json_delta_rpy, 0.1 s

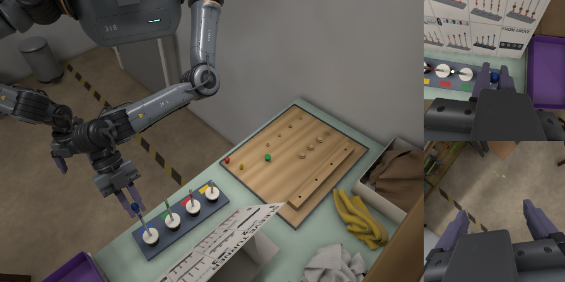R 303 -301 868, 25 -5 -97, -18 -98 0, 94. L 595 -110 1006, 58 22 -78, 35 -94 0, 17. Base. Camera 941 -3 1632, -61 17 -77, 30 95 -2

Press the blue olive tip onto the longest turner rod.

{"left": {"position": {"x": 0.2, "y": 0.5, "z": -2.9}, "grip": 0.00}}
